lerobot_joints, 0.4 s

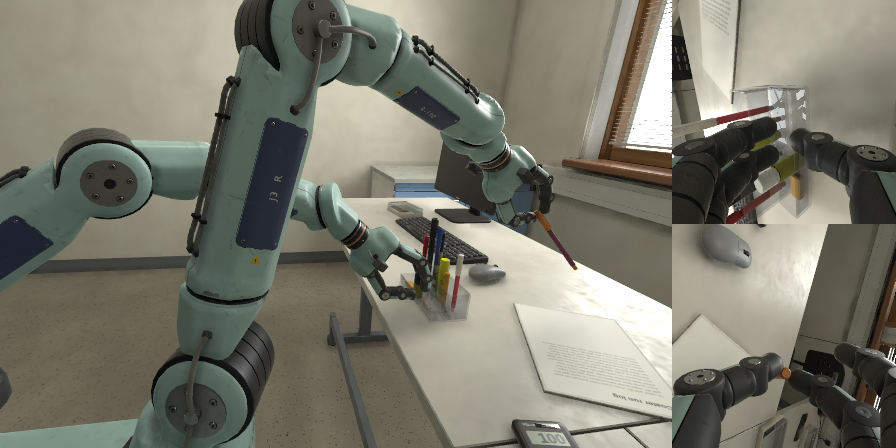R joints 105 -12 41 101 -29 24 20, 316 -837 244, 23 -75 -62, 21 -59 78, 27, tips 0 -12 176, 15 59 181, -15 15 177. L joints -74 69 -16 62 39 36 -65, 335 -598 67, 1 -74 -67, -1 67 -74, 10, tips 0 17 177, 15 -16 178, -15 -16 178. Torso joints 255. Camera -314 -298 426, 94 -17 -30, -17 -98 3
{"right_j1.pos": 104.9, "right_j2.pos": -11.7, "right_j3.pos": 40.7, "right_j4.pos": 100.9, "right_j5.pos": -29.5, "right_j6.pos": 23.6, "right_j7.pos": 19.7, "right_grip.pos": 18, "right_thumb_x.pos": 0.0, "right_thumb_y.pos": -12.3, "right_thumb_z.pos": 175.7, "right_index_x.pos": 15.2, "right_index_y.pos": 59.1, "right_index_z.pos": 180.8, "right_middle_x.pos": -15.2, "right_middle_y.pos": 14.8, "right_middle_z.pos": 177.4, "left_j1.pos": -74.2, "left_j2.pos": 68.7, "left_j3.pos": -15.9, "left_j4.pos": 62.0, "left_j5.pos": 39.4, "left_j6.pos": 35.8, "left_j7.pos": -65.2, "left_grip.pos": 7, "left_thumb_x.pos": 0.0, "left_thumb_y.pos": 16.8, "left_thumb_z.pos": 176.8, "left_index_x.pos": 15.2, "left_index_y.pos": -15.9, "left_index_z.pos": 178.0, "left_middle_x.pos": -15.2, "left_middle_y.pos": -15.9, "left_middle_z.pos": 178.0, "t1.pos": 254.8}

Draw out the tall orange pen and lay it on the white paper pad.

{"right_j1.pos": 103.6, "right_j2.pos": -11.0, "right_j3.pos": 33.7, "right_j4.pos": 107.3, "right_j5.pos": -34.1, "right_j6.pos": 10.6, "right_j7.pos": 10.8, "right_grip.pos": 8, "right_thumb_x.pos": 0.0, "right_thumb_y.pos": -8.7, "right_thumb_z.pos": 174.2, "right_index_x.pos": 15.2, "right_index_y.pos": 58.8, "right_index_z.pos": 180.9, "right_middle_x.pos": -15.2, "right_middle_y.pos": 9.5, "right_middle_z.pos": 175.5, "left_j1.pos": -74.2, "left_j2.pos": 63.8, "left_j3.pos": -15.7, "left_j4.pos": 66.7, "left_j5.pos": 38.5, "left_j6.pos": 36.1, "left_j7.pos": -65.8, "left_grip.pos": 7, "left_thumb_x.pos": 0.0, "left_thumb_y.pos": 17.0, "left_thumb_z.pos": 176.8, "left_index_x.pos": 15.2, "left_index_y.pos": -16.6, "left_index_z.pos": 178.1, "left_middle_x.pos": -15.2, "left_middle_y.pos": -16.6, "left_middle_z.pos": 178.1, "t1.pos": 254.8}
